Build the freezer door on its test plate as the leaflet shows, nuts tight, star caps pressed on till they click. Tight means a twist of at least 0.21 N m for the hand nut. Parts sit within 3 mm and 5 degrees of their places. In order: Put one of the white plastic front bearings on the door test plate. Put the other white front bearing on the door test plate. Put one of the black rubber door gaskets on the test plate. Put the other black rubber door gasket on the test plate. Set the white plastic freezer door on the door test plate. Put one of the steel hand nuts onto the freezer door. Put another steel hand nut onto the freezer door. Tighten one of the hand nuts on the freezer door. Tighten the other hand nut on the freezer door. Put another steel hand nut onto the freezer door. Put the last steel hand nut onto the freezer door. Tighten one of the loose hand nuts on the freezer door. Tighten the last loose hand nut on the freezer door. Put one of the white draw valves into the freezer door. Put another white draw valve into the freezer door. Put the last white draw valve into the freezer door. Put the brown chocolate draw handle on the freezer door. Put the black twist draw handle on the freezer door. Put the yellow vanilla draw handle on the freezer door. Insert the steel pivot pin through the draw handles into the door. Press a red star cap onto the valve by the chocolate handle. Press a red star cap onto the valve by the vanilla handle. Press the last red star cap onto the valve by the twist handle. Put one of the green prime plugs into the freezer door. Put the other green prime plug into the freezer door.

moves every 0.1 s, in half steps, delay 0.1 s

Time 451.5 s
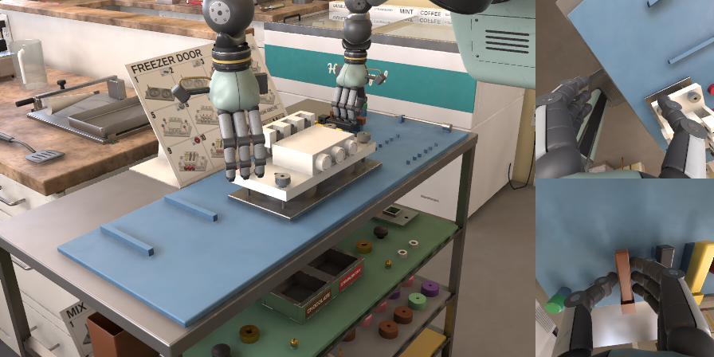C525 R553632629495600495434493426015t500482645i523515647m500515647r477516647e614520602 L485593472500600501477499597098t500559645i523442647m500443647r477442647e477495404

Rt500508496i500495497m500497498r500497498
Rt500511495i500493497m500495498r500496498
Ri500494498
Rm500495498r500495498
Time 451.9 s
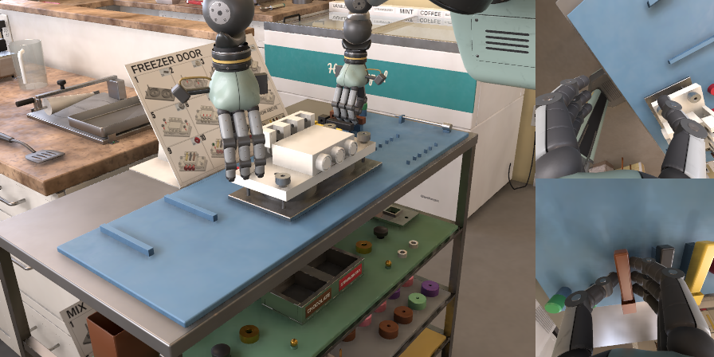C525 R554632629495600495434493426014t500484644i523514646m500515646r477516646e614520602 L485593472500600501477499597098t500559645i523442647m500443647r477442647e477495404

hold
Rt500511496i500493498m500494498r500494498
hold
R502494498
R503474497
